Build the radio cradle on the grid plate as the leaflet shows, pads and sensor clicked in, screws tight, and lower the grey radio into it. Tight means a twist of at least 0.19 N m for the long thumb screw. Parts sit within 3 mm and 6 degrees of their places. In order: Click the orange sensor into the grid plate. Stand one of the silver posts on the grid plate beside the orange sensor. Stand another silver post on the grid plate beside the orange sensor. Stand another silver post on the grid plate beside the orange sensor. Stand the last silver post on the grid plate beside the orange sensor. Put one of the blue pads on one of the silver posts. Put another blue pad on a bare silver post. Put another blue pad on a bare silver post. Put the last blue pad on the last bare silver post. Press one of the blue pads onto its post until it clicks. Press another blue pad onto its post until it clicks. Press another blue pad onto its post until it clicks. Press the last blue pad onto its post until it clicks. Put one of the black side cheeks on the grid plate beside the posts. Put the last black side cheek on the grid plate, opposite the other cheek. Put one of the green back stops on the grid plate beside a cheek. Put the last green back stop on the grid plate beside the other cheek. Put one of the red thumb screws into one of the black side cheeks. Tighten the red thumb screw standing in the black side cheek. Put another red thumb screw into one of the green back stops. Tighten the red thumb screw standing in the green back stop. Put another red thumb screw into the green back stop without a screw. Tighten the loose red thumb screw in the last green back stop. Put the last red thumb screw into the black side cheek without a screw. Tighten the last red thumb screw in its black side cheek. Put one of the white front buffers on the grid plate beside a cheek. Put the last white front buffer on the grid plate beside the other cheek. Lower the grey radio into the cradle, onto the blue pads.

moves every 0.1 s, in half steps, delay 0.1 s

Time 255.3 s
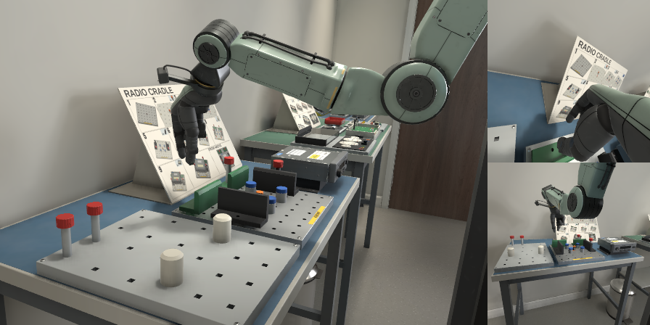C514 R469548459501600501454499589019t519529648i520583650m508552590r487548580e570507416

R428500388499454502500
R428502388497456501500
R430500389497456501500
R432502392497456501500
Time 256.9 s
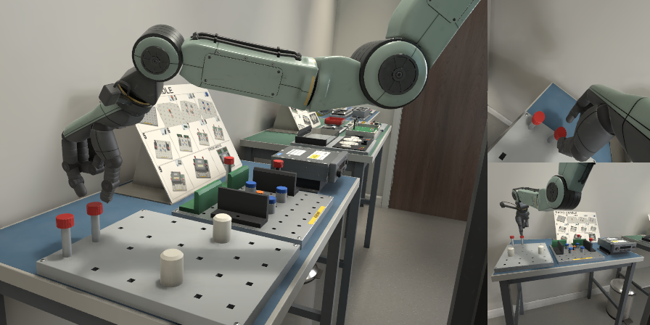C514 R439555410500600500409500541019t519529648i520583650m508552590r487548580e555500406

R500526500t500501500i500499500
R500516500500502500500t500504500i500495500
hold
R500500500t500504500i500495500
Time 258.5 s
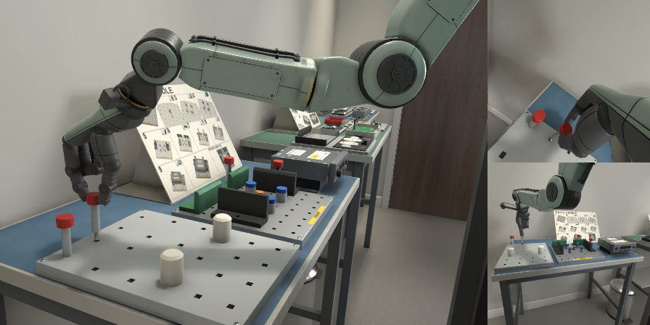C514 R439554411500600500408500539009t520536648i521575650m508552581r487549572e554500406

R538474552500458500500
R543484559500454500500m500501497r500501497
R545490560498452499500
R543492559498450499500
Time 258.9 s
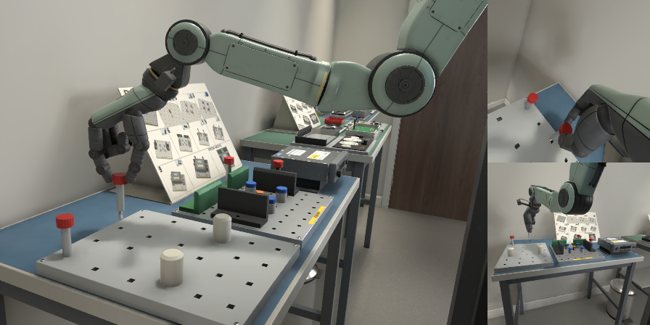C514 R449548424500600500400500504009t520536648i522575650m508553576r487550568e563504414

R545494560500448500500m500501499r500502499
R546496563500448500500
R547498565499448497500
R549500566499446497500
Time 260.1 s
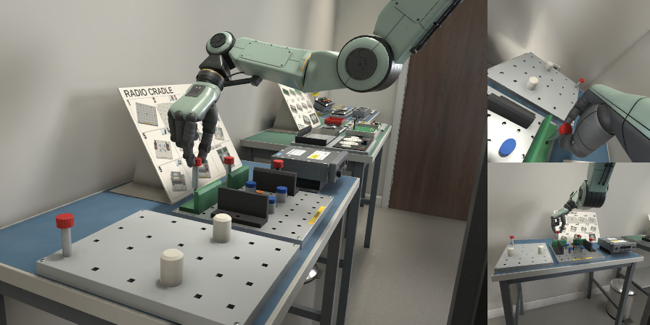C514 R477550461499600500449499414010t520536648i522575650m508554576r487552567e559496440

hold
hold
hold
R500504500
R500508500502500501500
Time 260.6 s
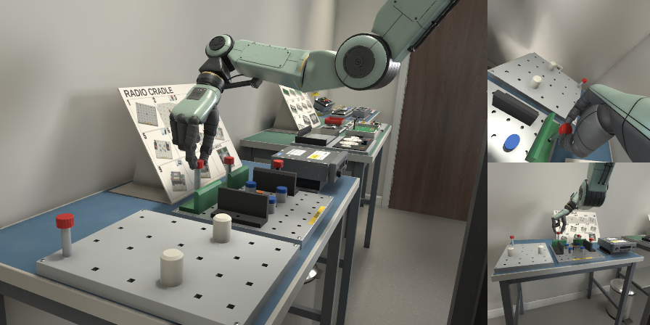C514 R477551461499600500451500413010t520536648i522575650m508554576r487552567e558496441

R501510498
R501508498
R500508500
R500508500
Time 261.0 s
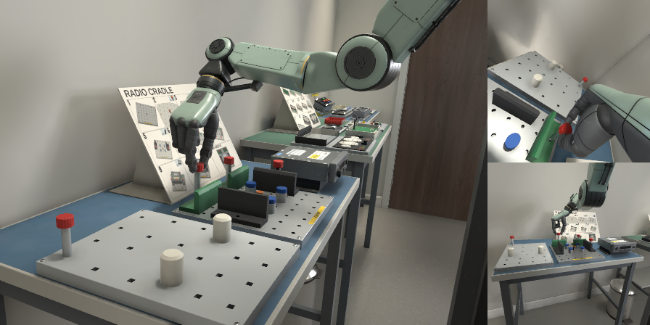C514 R477553461499600501451500413010t520536648i522575650m508554576r487552567e559496441

R500508500
R500508500
R500508500
R500508500
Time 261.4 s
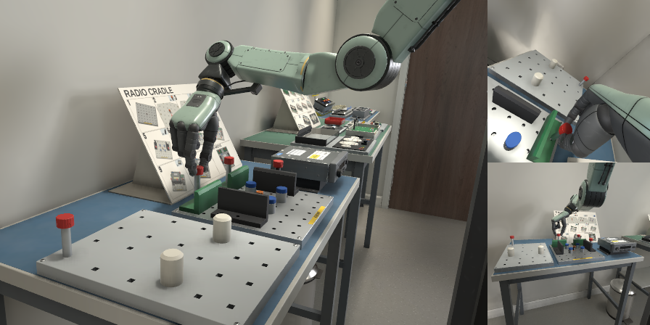C514 R477555461499600501451500413010t520536648i522575650m508554576r487552567e558496441

R501508498
hold
R501502498
hold
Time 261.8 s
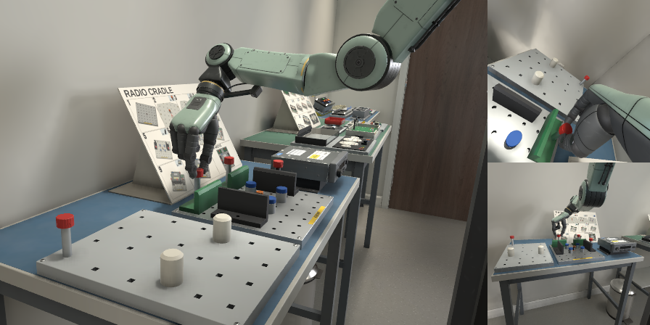C514 R477556462499600501451500413010t520535648i522574650m508554576r487552567e558496441

hold
R501500498498512499500
R500500500498530499500
R500500500500546500500
R500500500502558501500
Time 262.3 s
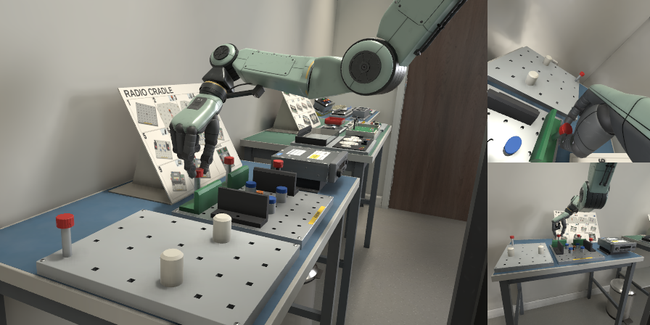C514 R477556462500600500438500421010t519536648i522574650m508554576r487552567e561498439

R500502500502564501500
R498502499500564500500
R500502500500564500500
R499502502502564501500
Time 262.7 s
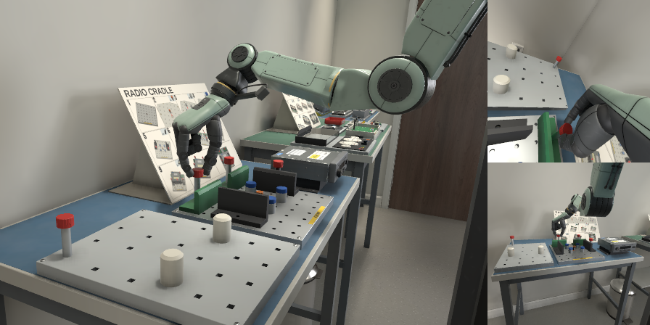C514 R477556462501600500409501458010t518536648i522574650m508554576r487552567e572505431

R499502502502564501500
R500502500502564501500
R500502500502562501500
R499502502502560501500
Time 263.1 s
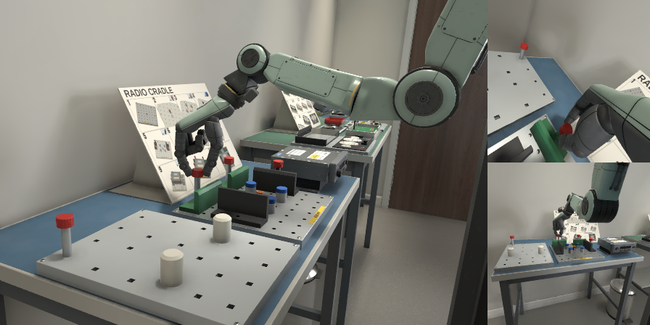C514 R477556462501600500401501512010t518536648i522574650m508554576r487552567e582510421

R499502502503560499500
R500502500503558499500
R500502500500558500500
R501502503500558500500
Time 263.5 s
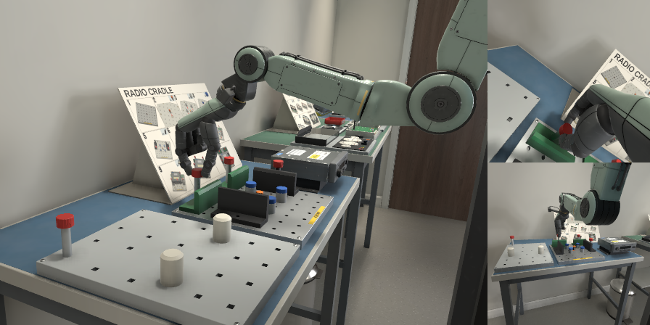C514 R477556462501600500413501549010t518536648i522574650m508554576r487552567e583510418

R501502503503560499500t505518495
R500502500501562498500
R500502500501562498500
R500502500501564498500
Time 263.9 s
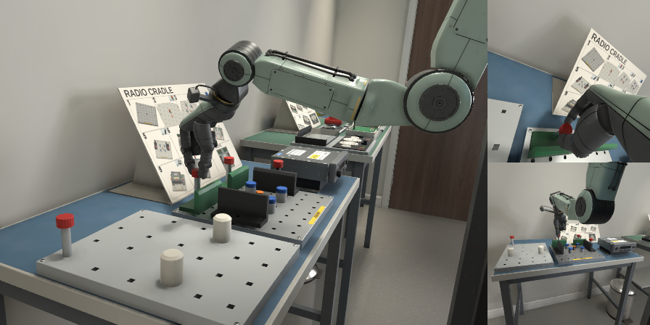C514 R477556462501600500449501586010t520535648i522574650m508554576r487552567e578509416

R502502501501564498500
R500502500501564498500
R500502500501558498500
R500502500501544498500
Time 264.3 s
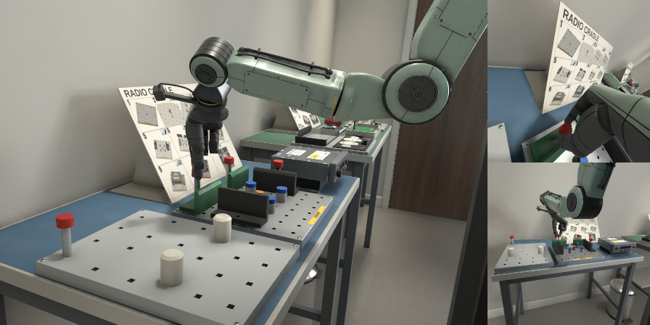C514 R477556462501600500489500599010t520535649i522574650m508554576r487552567e570507415

R500500500499528497500
R500500500499514497500
hold
hold
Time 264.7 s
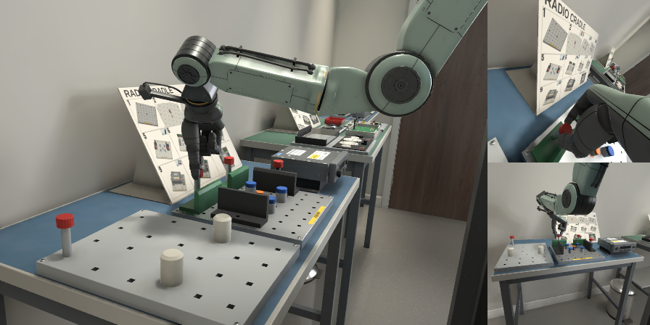C514 R478556462502600499508500600010t520535649i522574650m508554576r487552567e563504416

Rt502516496i502485495m500500501
Rt500502499i500498499m500500502r500499502
Rt499495500i500505500m500500503r500499503
R502502501t496496500i504504500m500500503
Rt490500500i510500500m500500503r500500502
R500500500t485505500i514495500r500500502
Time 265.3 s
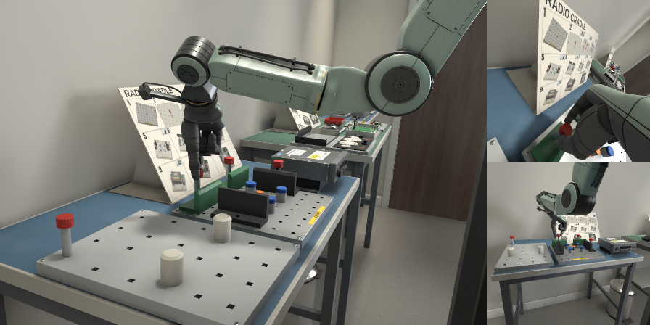C514 R478557462502600499508500600015t519532648i523578650m508554579r487551570e563504416

Rt486509500i513492500m500500502
Rt494509500i506491500r500500502
Rt504512499i497489498m500500502
Rt512514499i492485496
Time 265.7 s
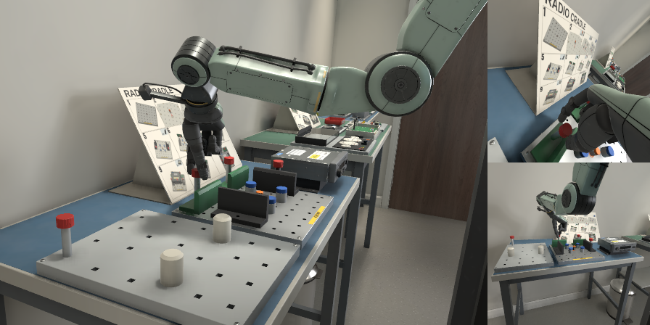C514 R478557462502600499508501600004t502539649i539570650m508554581r487551572e563504416

Rt512514498i492486495
Rt514508499i494490496r500499501
Ri493490496
Rt514509498i493490495
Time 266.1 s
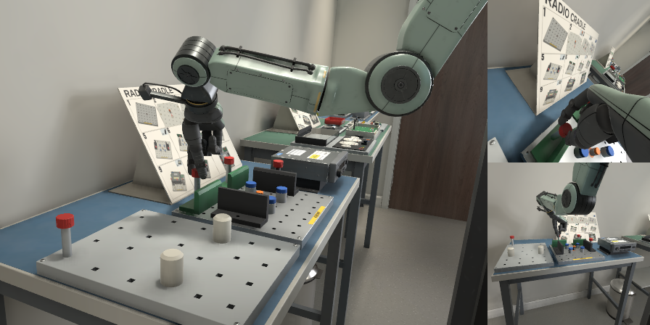C514 R478557462502600499508500600000t507543649i535566650m508554583r487551573e563504416

Rt514510497i493489495m500500501
Rt514512496i493489494
Rt514514495i494487494
Rt513516495i495486494
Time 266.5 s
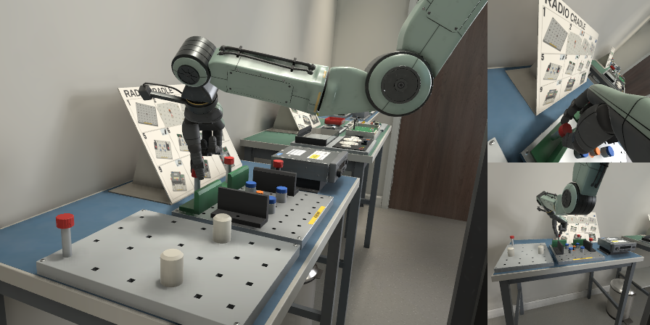C514 R478557462502600499508500600006t512537649i529571650m508554583r487550573e563504416

Rt512517495
Ri499484495
Rt504498499i498503500r500500501
Rt502496499i498505500
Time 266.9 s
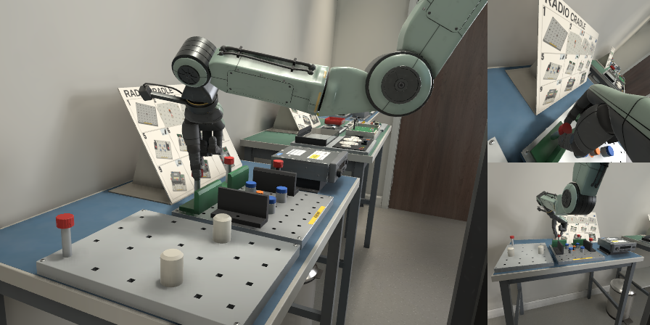C514 R478557462502600499508501600010t519535649i522574650m508554583r487550573e563504416

Rt499496499i501504499
Rt492499500i507501500
Rt486504500i514497500
Rt484508500i516493500
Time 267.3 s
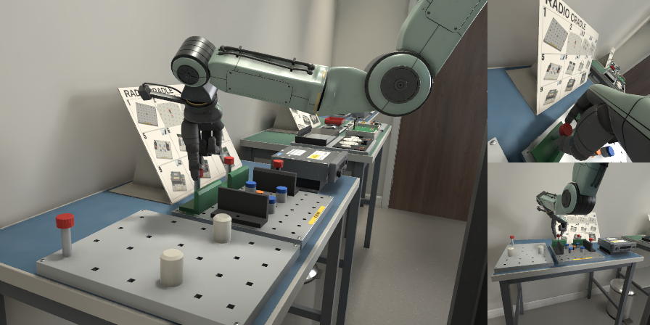C514 R477557462502600499508500600016t518531648i524578650m508554583r487550574e563504416

Rt489509500i510491500
Rt499511500i501490499
Rt509513499i494487497
Rt513515498i492485495
